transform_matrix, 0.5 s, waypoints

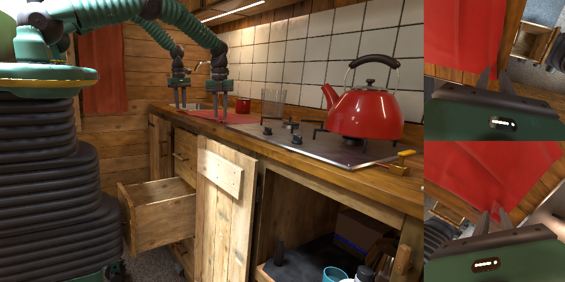R 669 -139 959, 7 -1 -100, 83 -56 7, 27. L 599 174 959, 8 0 -100, -99 -9 -8, 26. Base. Camera 164 -1095 1117, 43 87 -25, 90 -43 4
right matrix: 0.559 0.826 0.072 0.669 0.829 -0.560 -0.012 -0.139 0.031 0.066 -0.997 0.959; gripper: 0.027
left matrix: 0.091 -0.993 0.081 0.599 -0.996 -0.091 -0.001 0.174 0.009 -0.080 -0.997 0.959; gripper: 0.026
base: 0.000 0.000 0.000

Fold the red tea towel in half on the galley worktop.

right matrix: -0.082 0.980 0.183 0.684 0.997 0.080 0.018 -0.144 0.003 0.184 -0.983 0.968; gripper: 0.008
left matrix: 0.089 -0.980 0.177 0.612 -0.996 -0.091 -0.003 0.183 0.019 -0.176 -0.984 0.968; gripper: 0.008
